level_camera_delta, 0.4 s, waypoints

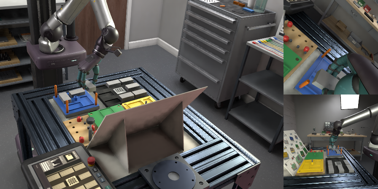R -172 683 1129, 0 100 -2, -76 -2 -65, 28, tips 15 25 124, 23 68 126, 6 68 125, -10 43 56, -22 42 51. Base. Camera 1643, 5 53 84, 100 -9 0

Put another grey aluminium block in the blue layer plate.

R489535498500512500485t502528490i498485496m499486495r500500500l501499500 B500500500
